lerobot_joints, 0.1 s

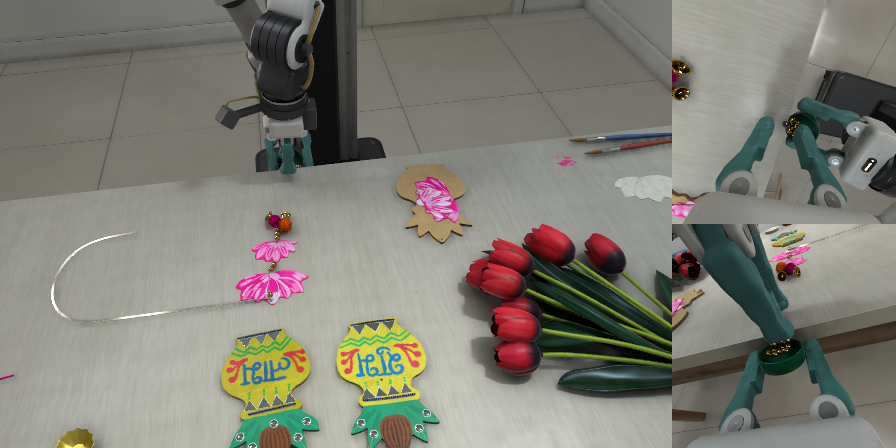R joints 6 84 18 110 4 -81 -18, 476 -96 735, 92 0 -39, 0 -100 0, 41. L joints -23 73 14 62 -15 45 -52, 504 -101 775, 0 -6 -100, -100 0 0, 22. Torso joints 662. Camera 1174 -99 1311, -69 7 -72, 14 99 -3
{"right_j1.pos": 5.6, "right_j2.pos": 83.8, "right_j3.pos": 18.0, "right_j4.pos": 110.4, "right_j5.pos": 3.5, "right_j6.pos": -81.1, "right_j7.pos": -18.3, "right_grip.pos": 57, "left_j1.pos": -23.2, "left_j2.pos": 73.1, "left_j3.pos": 14.2, "left_j4.pos": 61.8, "left_j5.pos": -15.2, "left_j6.pos": 45.1, "left_j7.pos": -52.2, "left_grip.pos": 31, "t1.pos": 661.8}

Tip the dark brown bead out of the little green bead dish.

{"right_j1.pos": 5.6, "right_j2.pos": 83.8, "right_j3.pos": 18.0, "right_j4.pos": 110.3, "right_j5.pos": 3.5, "right_j6.pos": -81.0, "right_j7.pos": -18.3, "right_grip.pos": 49, "left_j1.pos": -23.6, "left_j2.pos": 74.2, "left_j3.pos": 13.9, "left_j4.pos": 61.2, "left_j5.pos": -15.5, "left_j6.pos": 44.2, "left_j7.pos": -51.9, "left_grip.pos": 23, "t1.pos": 661.8}
